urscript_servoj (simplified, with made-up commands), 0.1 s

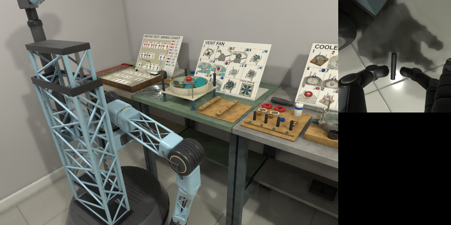R joints 91 97 2 99 -19 -12 -44, 95 -389 24, 10 8 -99, 87 -48 5, 24, tips 0 -25 158, 30 123 158, 0 22 160, -30 124 158. Torso joints 216. Camera -541 -924 1322, 68 58 -45, 61 -79 -8
servoj([1.5908, 1.6891, 0.0312, 1.7227, -0.3387, -0.2039, -0.7613])
rq_move(215)
set_thumb([0.000, -0.025, 0.158])
set_index([0.030, 0.123, 0.158])
set_middle([0.000, 0.022, 0.160])
set_ring([-0.030, 0.124, 0.158])
set_torso([0.216])

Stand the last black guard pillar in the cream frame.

servoj([1.5898, 1.7102, 0.0304, 1.7030, -0.3396, -0.2064, -0.7598])
rq_move(214)
set_thumb([0.000, -0.026, 0.158])
set_index([0.030, 0.125, 0.157])
set_ring([-0.030, 0.125, 0.157])
